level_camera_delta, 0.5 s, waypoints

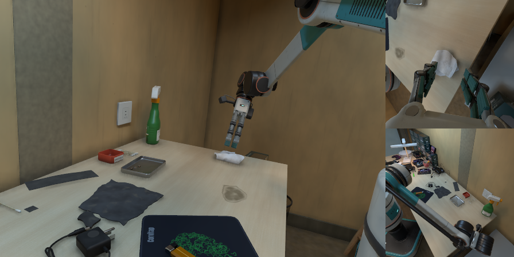R 175 238 956, -22 86 -46, 11 49 86, 69. Camera 296, 2 21 98, 99 -10 0

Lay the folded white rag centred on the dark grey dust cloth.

R489477473530433506521
